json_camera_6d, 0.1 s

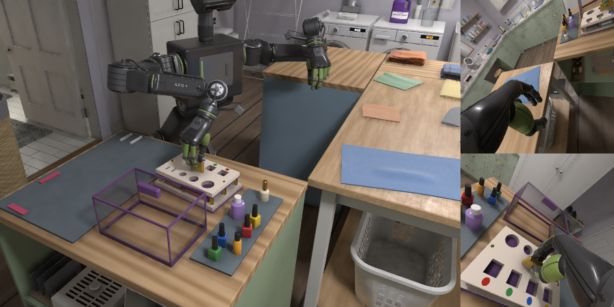R -101 26 1151, -5 88 47, -60 35 -72, 6, tips 13 37 124, 22 57 125, 4 58 126, -10 43 56, -22 42 51. L 321 -270 1459, -1 87 49, -18 -49 85, 32, tips 15 -23 124, 24 -70 125, 7 -70 125, -10 -41 66, -21 -39 60. Base. Camera 698, 1 -87 -50
{"right": {"position": [-0.101, 0.026, 1.151], "rotation": [0.797, 0.317, -0.514, -0.602, 0.351, -0.717], "gripper": 0.006, "thumb": [0.013, 0.037, 0.124], "index": [0.022, 0.057, 0.125], "middle": [0.004, 0.058, 0.126], "ring": [-0.010, 0.043, 0.056], "little": [-0.022, 0.042, 0.051]}, "left": {"position": [0.321, -0.270, 1.459], "rotation": [-0.984, 0.084, -0.159, -0.180, -0.488, 0.854], "gripper": 0.032, "thumb": [0.015, -0.023, 0.124], "index": [0.024, -0.070, 0.125], "middle": [0.007, -0.070, 0.125], "ring": [-0.010, -0.041, 0.066], "little": [-0.021, -0.039, 0.060]}, "base": [0.000, 0.000, 0.000]}

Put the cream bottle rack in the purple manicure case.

{"right": {"position": [-0.102, 0.028, 1.153], "rotation": [0.797, 0.317, -0.514, -0.602, 0.351, -0.717], "gripper": 0.000, "thumb": [0.015, 0.068, 0.108], "index": [0.020, 0.038, 0.117], "middle": [0.005, 0.043, 0.118], "ring": [-0.010, 0.043, 0.056], "little": [-0.021, 0.042, 0.051]}, "left": {"position": [0.321, -0.270, 1.459], "rotation": [-0.984, 0.085, -0.159, -0.180, -0.487, 0.855], "gripper": 0.032, "thumb": [0.015, -0.023, 0.124], "index": [0.024, -0.070, 0.125], "middle": [0.007, -0.070, 0.125], "ring": [-0.010, -0.041, 0.066], "little": [-0.021, -0.039, 0.060]}, "base": [0.000, 0.000, 0.000]}
